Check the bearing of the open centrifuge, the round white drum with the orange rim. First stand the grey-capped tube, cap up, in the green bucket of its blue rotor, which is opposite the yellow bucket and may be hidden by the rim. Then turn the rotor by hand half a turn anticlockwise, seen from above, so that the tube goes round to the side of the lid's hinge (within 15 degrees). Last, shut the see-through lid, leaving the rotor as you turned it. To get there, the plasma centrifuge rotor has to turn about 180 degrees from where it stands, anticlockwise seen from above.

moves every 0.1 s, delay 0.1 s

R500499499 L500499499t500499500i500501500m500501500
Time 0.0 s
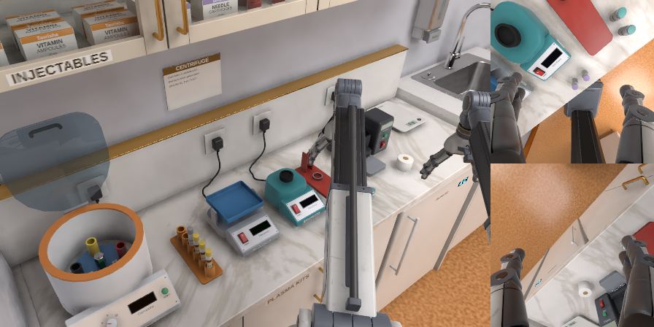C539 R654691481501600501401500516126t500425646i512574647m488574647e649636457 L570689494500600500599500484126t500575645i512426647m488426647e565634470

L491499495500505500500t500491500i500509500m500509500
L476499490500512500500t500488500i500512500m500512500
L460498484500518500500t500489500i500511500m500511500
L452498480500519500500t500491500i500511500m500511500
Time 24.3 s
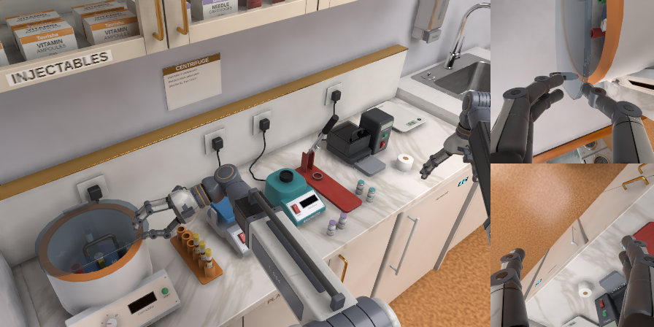C539 R654691481501600501401500516126t500425646i512574647m488574647e649636457 L437685418414530460534594498022t500520645i512481647m488481646e501665421

L502518496509496501500
L501513497507497501500
L501508498505498501500
L501504498
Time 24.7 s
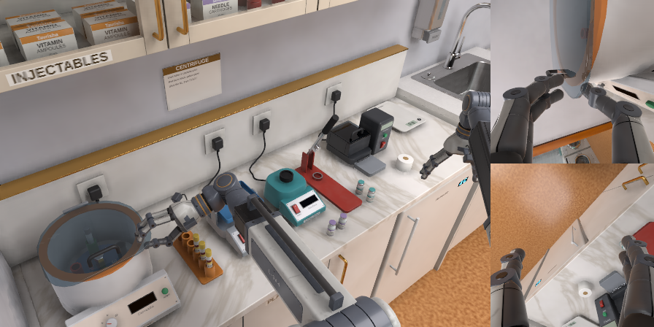C539 R654691481501600501401500516126t500425646i512574647m488574647e649636457 L438692418415533459532594510022t500520645i512481647m488481646e501670420

L500502499502500500500
L500501499
L500501499501499500500
L501501498501499500500
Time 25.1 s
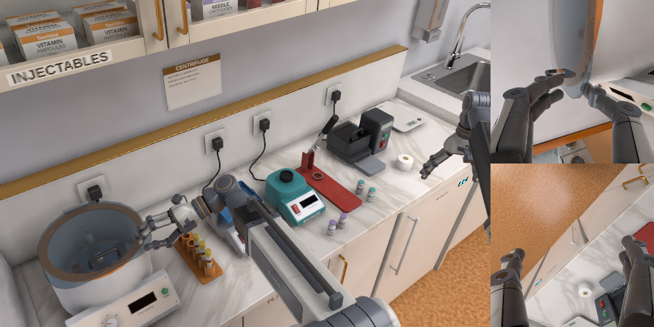C539 R654691481501600501401500516126t500425646i512574647m488574647e649636457 L438694417415534459531594514022t500520645i512481647m488481646e501671420

L500501499t500499500
L500501499501500500500
L500501499
L501501499
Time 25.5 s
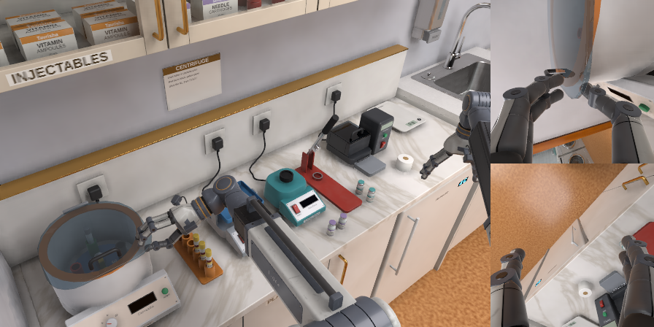C539 R654691481501600501401500516126t500425646i512574647m488574647e649636457 L438695417416534459531594515021t500519645i512481647m488481646e501672420

L500501499t500501500
L500501499
hold
hold
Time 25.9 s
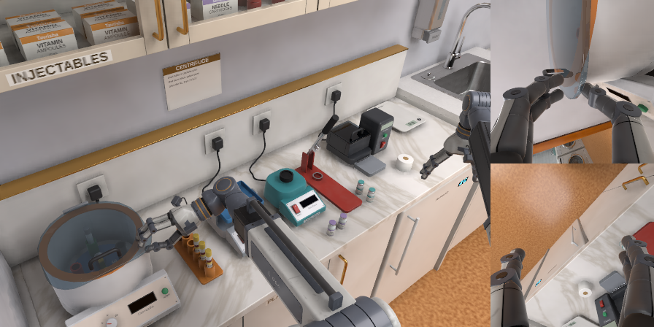C539 R654691481501600501401500516126t500425646i512574647m488574647e649636457 L438696417416534459531594515022t500520645i512481647m488481646e501672420

hold
L516498504t500509500i500492500m500492500
L531496509t500514500i500486500m500486500
L540486513
L538474512
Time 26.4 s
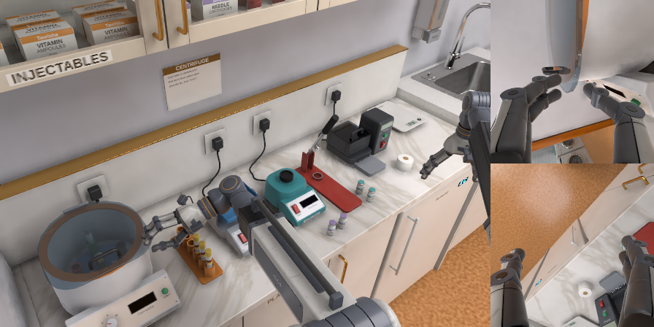C539 R653691481501600501401500516126t500425646i512574647m488574647e649636457 L443695419415534459531594515034t500526646i512475647m488475647e505672421

L531463510
L522460507
L515464505
R500498499 L511471503
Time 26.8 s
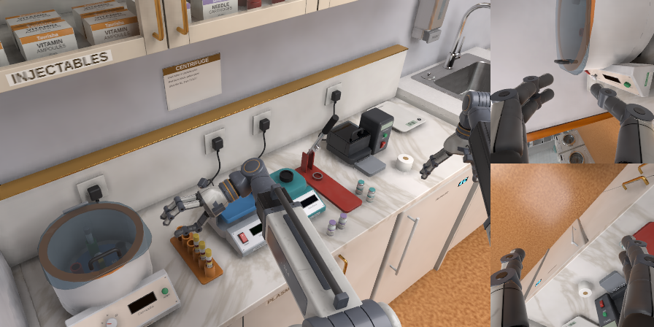C539 R654691481501600501401500516126t500425646i512574647m488574647e649636457 L456683424415535459531594515050t500534645i512467647m488467646e515662424

L506483501
hold
hold
hold
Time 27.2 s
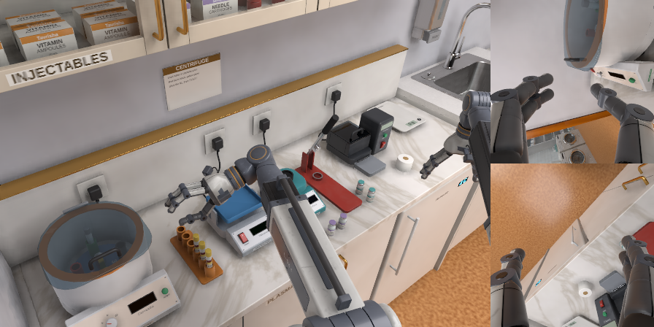C539 R654691481501600501401500516126t500425646i512574647m488574647e649636457 L459675425416535459531594515050t500534645i512467647m488467646e517657425

hold
hold
hold
hold
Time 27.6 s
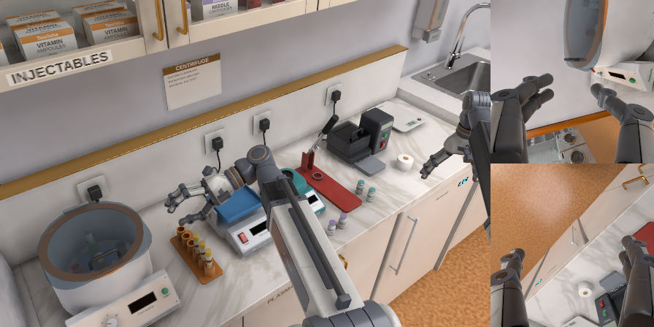C539 R654691481501600501401500516126t500425646i512574647m488574647e649636457 L459676425416535459531594515050t500534645i512467647m488467646e517657425

hold
hold
hold
hold
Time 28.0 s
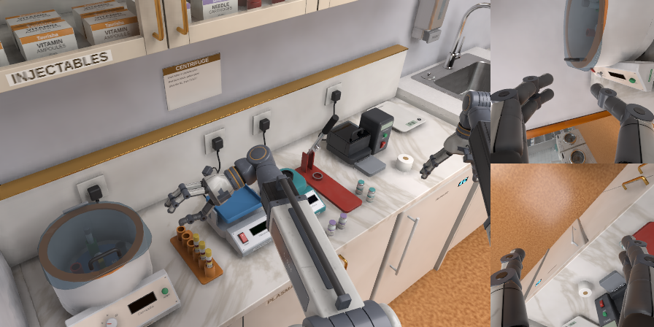C539 R654691481501600501401500516126t500425646i512574647m488574647e649636457 L459676425416535459531594515050t500534645i512467647m488467646e517657425

done
